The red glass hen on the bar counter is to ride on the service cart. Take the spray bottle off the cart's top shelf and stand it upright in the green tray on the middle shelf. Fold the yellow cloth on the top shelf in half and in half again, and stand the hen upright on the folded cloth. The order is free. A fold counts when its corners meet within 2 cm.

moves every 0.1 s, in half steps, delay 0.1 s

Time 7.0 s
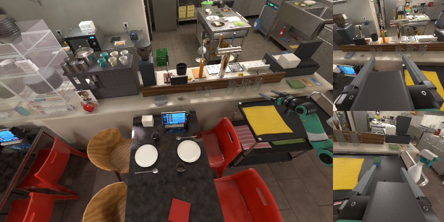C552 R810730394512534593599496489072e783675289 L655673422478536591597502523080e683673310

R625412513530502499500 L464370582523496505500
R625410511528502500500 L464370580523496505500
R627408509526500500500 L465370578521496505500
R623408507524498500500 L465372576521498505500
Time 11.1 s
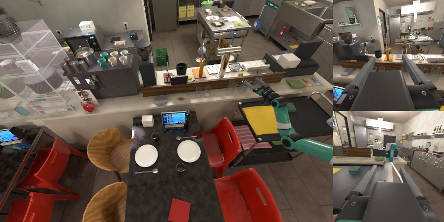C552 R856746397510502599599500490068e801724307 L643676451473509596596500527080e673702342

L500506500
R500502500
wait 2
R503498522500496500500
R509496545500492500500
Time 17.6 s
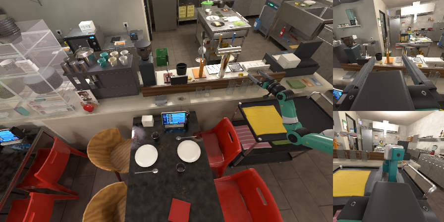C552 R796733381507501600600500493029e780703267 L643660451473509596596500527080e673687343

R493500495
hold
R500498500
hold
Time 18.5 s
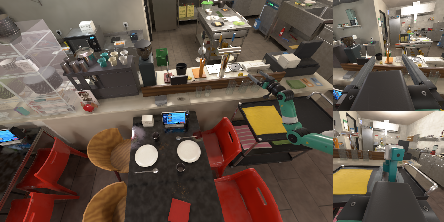C552 R793734379506502600600500494029e784702265 L643660451473509596596500527080e673687343

R500514500e504518497 L500516500e500518500
R500524502e504528497 L500526500e500528502
R500532502e502538498 L500536502e500536502
R500542502e502546498 L500544502e500546502
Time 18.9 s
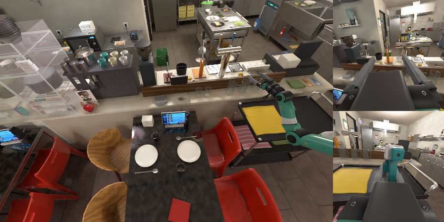C552 R793737379507502600600500493029e785704265 L643663451473509596596500527080e673689342

R502550500e502554498 L500554502e500554500
R502560500e502558500 L500562500e502560498
R502566500e503560504 L500570500e501564496
R500566500500500500500e503560504 L500570500e501562496
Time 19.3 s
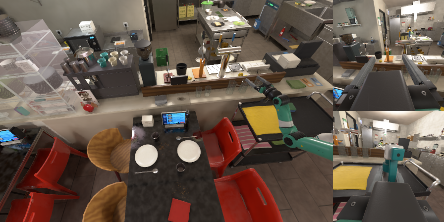C552 R793745379507502600600500493029e785712265 L643671451473509596596500527080e673697343

R500562502e502558502 L500564500e502560498
R500556502e502556500 L500558500e500558500
R500554502e502556498 L500556500e500556500
R500554500e500556498 L500556500e500558500
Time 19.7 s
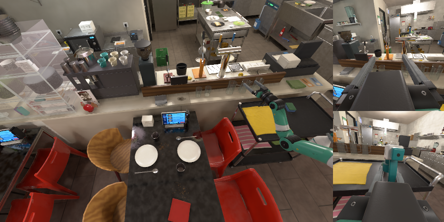C552 R793755379507502600600500493029e785722266 L643681451473509596596500527080e673707342

R500556500e500558498 L500558500e500558500
R500558500e500558498 L500560500e500560500
R502556500e500558498 L500558502e500558500
R500556500e500558500 L500560502e502558500
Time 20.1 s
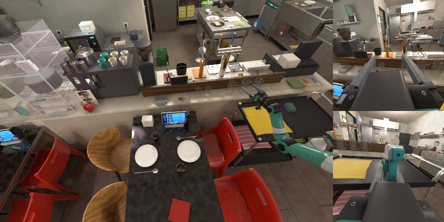C552 R793764379507502600600500493029e785731266 L642690451473509596596500527080e673716342

R500554502e500556500 L500558502e500558500
R500554502e502556498 L502556500e500558500
R500552502e502556498 L502556500e500558500
R500552500e502556498 L500554500e500556502
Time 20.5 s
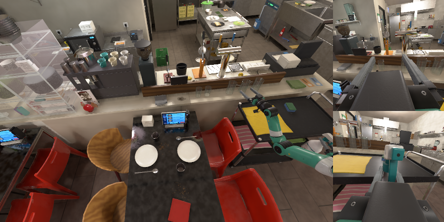C552 R793773379507502600600500493029e785740266 L643699451473509596596500527080e673725342

R502556500e500556498 L500558500e500558500
R502556500e500558498 L500558500e500558500
R502556502e500558498 L500558500e500558500
R500556502e502558500 L500560502e500558500
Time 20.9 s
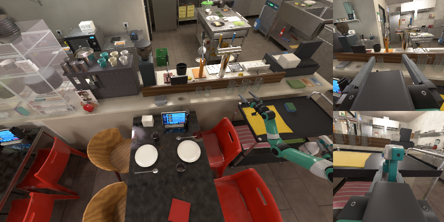C552 R793782379507502600600500493029e785748266 L643708451473509596596500527080e673733342

R500554500e502558500 L500558502e500558500
R500554500e502556498 L500556502e500558500
R500556500e500558498 L500558500e500558500
R500554500e500558498 L500556500e500558500
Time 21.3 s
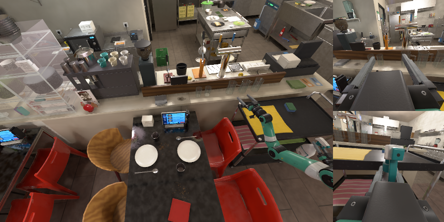C552 R793791379507502600600500493029e785758266 L643717451473509596596500527080e673743342

R500556502e500558498 L500558500e500558500
R500554502e500558500 L500558500e500558500
R500556502e500558500 L500558500e500558500
R500554500e502558498 L500558500e500558500
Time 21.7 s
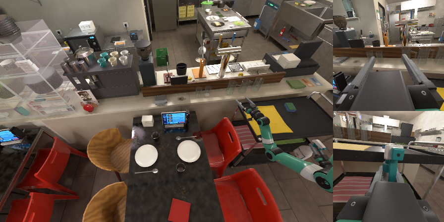C552 R793800379507502600600500493029e785767266 L642726451473509596596500527080e673752342

R502556500e500558498 L500560500e502560500
R502554500e500558498 L502558502e500558502
R502554502e500558498 L502556502e500558502
R500556502e502558500 L502558502e500558502
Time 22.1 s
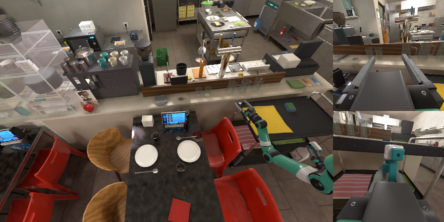C552 R793809379507502600600500493029e785776266 L642736451473509596596500527080e673761342

R500556502e502558500 L500558500e500558500
R500556500e502558500 L500558500e500558500
R500554500e502558498 L500556500e500558500
R500550500e501556496 L500554500e500556502
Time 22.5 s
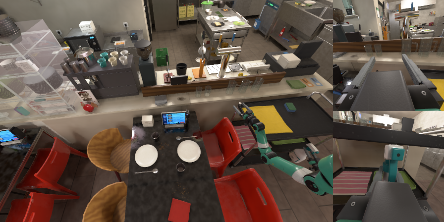C552 R793818379507502600600500493029e785785266 L643745451473509596596500527080e673770342

R500544502e501554494 L500548502e499554504
R500536502e499548494 L500540502e499546504
R502528502e499536496 L500530502e501534504
R502518500e500522498 L500520500e500522502
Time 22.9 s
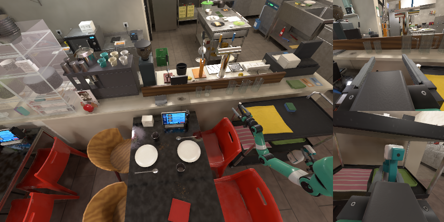C552 R793826379507502600600500493029e785793265 L643752451473509596596500527080e673778342

L500510500
hold
R500500502
hold
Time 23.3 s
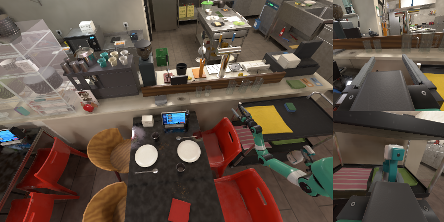C552 R793827379507502600600500493029e784796265 L642754451473509596596500527080e673781343

hold
hold
R501488518
R502478540500502500500
R505474574
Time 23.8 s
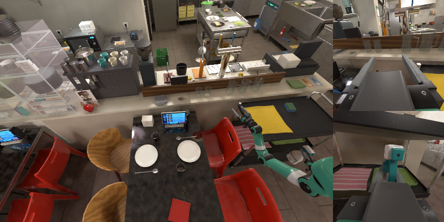C552 R793827380507502600600500493029e785796265 L642754451473509596596500527080e673781343

R508478602
R509484622
R508490632
R509494638
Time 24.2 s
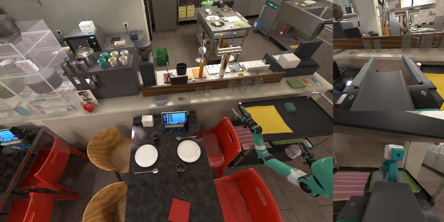C552 R794824395507501600600500493029e786800275 L642754451473509596596500527080e673781343

R509496638
R509498640
R509496640
R511498636
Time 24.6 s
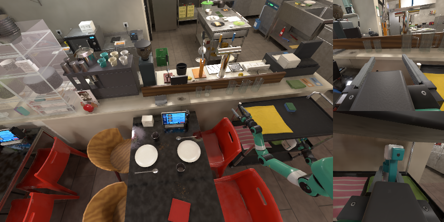C552 R796824417507501600600500493029e787804295 L642754451473509596596500527080e673781343

R510500630
R508514604
R505526574
R504536542
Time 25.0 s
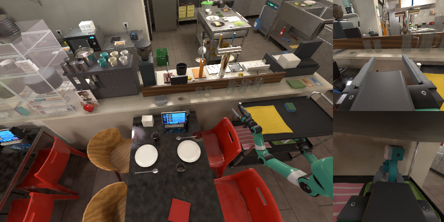C552 R797825436507501600600500493029e789803315 L643754451473509596596500527080e673781343

R503536522
R502526510
hold
hold
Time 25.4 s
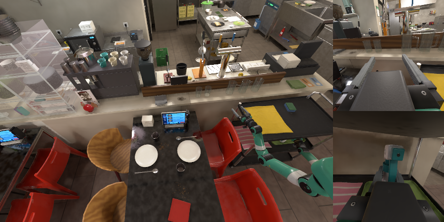C552 R797830440507501600600500493029e789800324 L642754451473509596596500527080e673781343

hold
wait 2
R502500502
R502504502
R502508502
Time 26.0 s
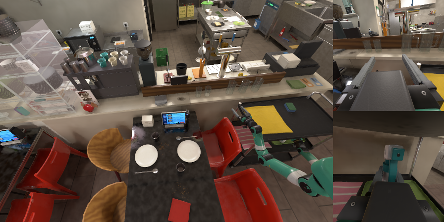C552 R797831440507502600600500493029e789800325 L642754451473509596596500527080e673781343

R500512502
R500512502
R500516502
R500500502500500500500
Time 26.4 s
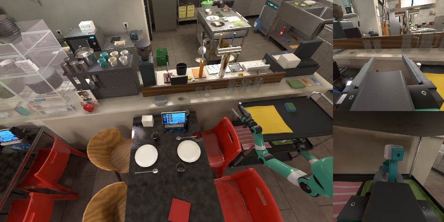C552 R798832440507501600600500493029e789800326 L643754451473509596596500527080e673781343

hold
R500500498
hold
hold
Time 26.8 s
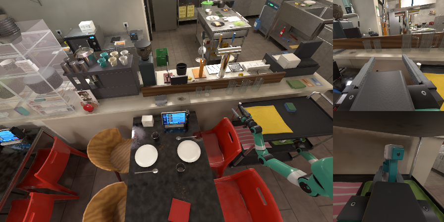C552 R798832440507501600600500493029e789800326 L642754451473509596596500527080e673781343

hold
R498500500498500500531
hold
hold
hold
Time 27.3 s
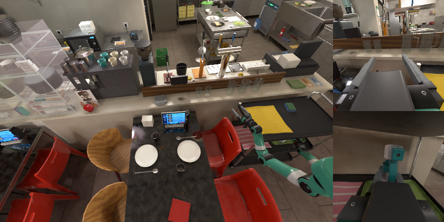C552 R798832440507501600600500493033e789800326 L643754451473509596596500527080e673781343

hold
hold
hold
R500498484
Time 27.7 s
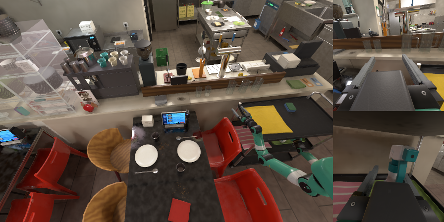C552 R797832440507502600600500493060e789800326 L642754451473509596596500527080e673781343

R498498464
R498498434
R496498408
R495496385
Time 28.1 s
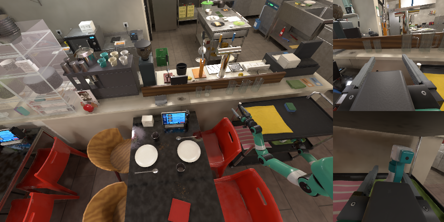C552 R797832436507502600600500493060e789802320 L642754451473509596596500527080e673781343

R492492372
R491488364
R491486362500498500500
R491484360
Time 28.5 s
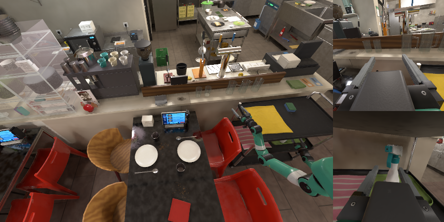C552 R796831417508502600600500492060e788805300 L643754451473509596596500527080e673781343

R490484358
R491484362
R492486368
R493488388
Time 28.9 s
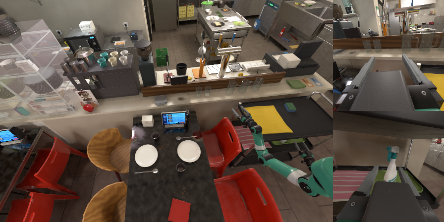C552 R794828395507503600600500493060e786801278 L643754451473509596596500527080e673781343

R494490410
R495492442
R497496468
hold
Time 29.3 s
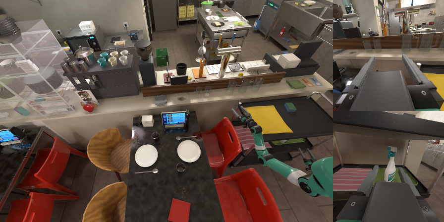C552 R793827380507503600600500493060e785796265 L643754451473509596596500527080e673781343

hold
hold
R500500500
R500496500 L500496500
R500490500e498490500 L500490500e500490500
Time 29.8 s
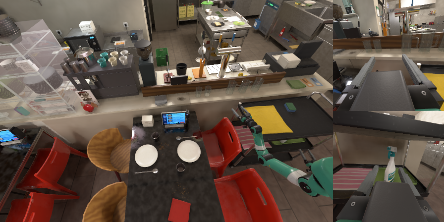C552 R793826378507502600600500493060e785795263 L643754451473509596596500527080e673781343

R500480500e498480500 L500480500e500480500
R500470500e498468500 L500470500e500468500
R500460500e500458500 L500460500e500458500
R500448502e500450500 L500448500e500450500
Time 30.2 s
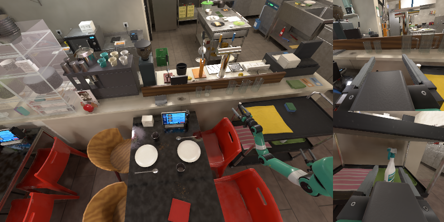C552 R793824378507502600600500493060e785793263 L643751451473509596596500527080e673779343

R500438500e500444498 L500438500e498442502
R500432500e499440494 L500430500e499438504
R500436500e499440496 L500434500e499438504
R500438500e500442498 L500438500e500440502
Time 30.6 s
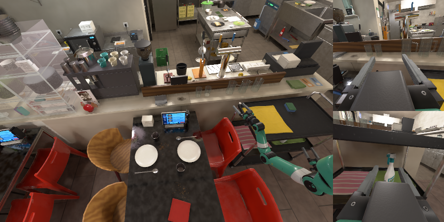C552 R793815378507502600600500493060e785785263 L643742451473509596596500527080e673770343

R500442500e500442500 L500442500e500442500
R500442500e500442500 L500442500e500442500
R500442500e500442500 L500442500e500442500
R500442500e500442500 L500444500e500442500
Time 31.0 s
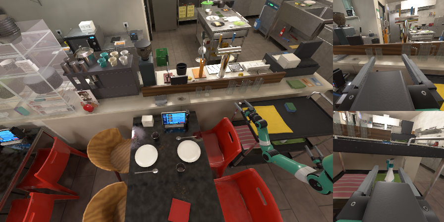C552 R793806378507502600600500493060e785776263 L643733451473509596596500527080e673761343

R500442500e500442500 L500442500e500442500
R500442500e500442500 L500444500e500442500
R500440500e500442500 L500440500e500442500
R500442500e500442500 L500442500e500442500
